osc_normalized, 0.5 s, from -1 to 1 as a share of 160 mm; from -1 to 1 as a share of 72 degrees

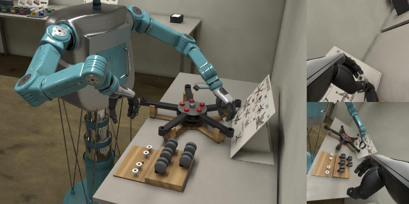R 473 -344 370, 0 0 -100, 26 97 0, 46, tips 15 16 125, 23 77 125, 6 77 126. L 606 216 161, 18 -4 -98, -96 22 -18, 17, tips 15 -30 124, 24 -62 126, 6 -62 125. Base. Camera 1126 -1109 941, -51 73 -46, 81 58 2

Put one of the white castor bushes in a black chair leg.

[0.000, 0.000, 0.000, 0.000, 0.000, 0.000, 0.04, 0.000, 0.000, 0.000, 0.000, 0.000, 0.000, 0.000, 0.000, 0.000, 0.076, 0.121, -0.126, 0.001, -0.007, -0.004, 0.95, 0.000, 0.000, 0.000, 0.000, 0.000, 0.000, 0.000, 0.000, 0.000, 0.000, 0.000, 0.000]
